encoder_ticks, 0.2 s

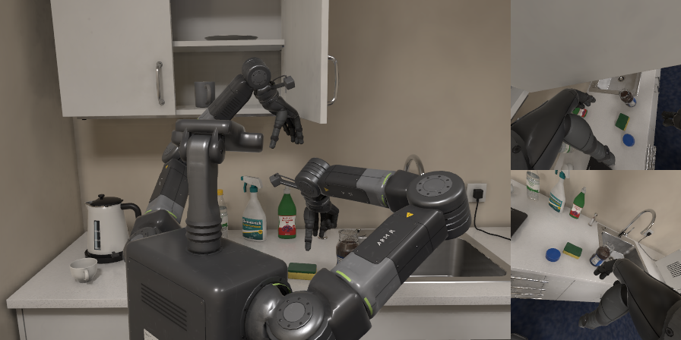R joints 121 17 -93 105 -95 70 -107, 417 75 1150, -2 8 -100, 93 38 1, 83, tips 15 -2 125, 24 96 126, 6 96 125, -10 40 66, -21 39 60. L joints 130 34 -71 72 84 -109 37, 480 225 1388, 0 0 -100, -100 0 0, 96, tips 15 12 123, 21 -106 124, 4 -106 125, -13 -107 122, -28 -104 102. Torso joints 305. Camera -441 -596 1560, 68 70 -20, 72 -70 -2
3429,2236,994,3245,962,2849,835,83,15,-2,125,24,96,126,6,96,125,-10,40,66,-21,39,60,3523,2439,1243,2863,3007,809,2463,96,15,12,123,21,-106,124,4,-106,125,-13,-107,122,-28,-104,102,305

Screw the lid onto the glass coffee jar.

3375,2174,972,3186,908,2792,818,83,15,-1,125,24,96,126,6,96,125,-10,40,66,-21,39,60,3523,2439,1243,2862,3007,809,2463,96,15,12,123,21,-106,124,4,-106,125,-13,-107,122,-28,-104,102,304
